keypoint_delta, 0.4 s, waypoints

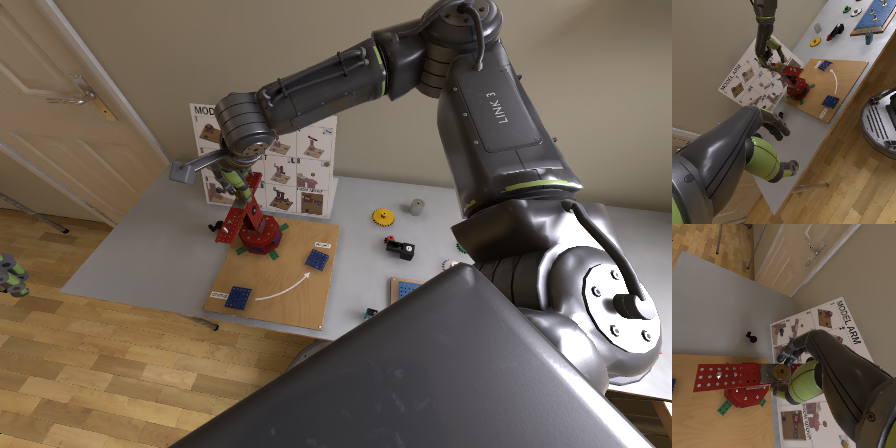R -215 374 345, 0 100 0, -78 0 63, 31, tips 15 24 125, 24 69 126, 6 70 126, -10 41 66, -21 39 60. L -465 307 83, 0 100 0, -58 0 -82, 40, tips 15 -19 125, 23 -74 125, 6 -75 126, -10 -40 66, -21 -39 60. Base. Head -30 55. Camera 1389, 0 82 57, 100 0 0

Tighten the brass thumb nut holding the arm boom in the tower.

R500499502513501528482500470t500500500i500500500m500500500r500500500l500500500 L499500500502500503497500496t500501500i499499500r500500500l500500500 B500500500
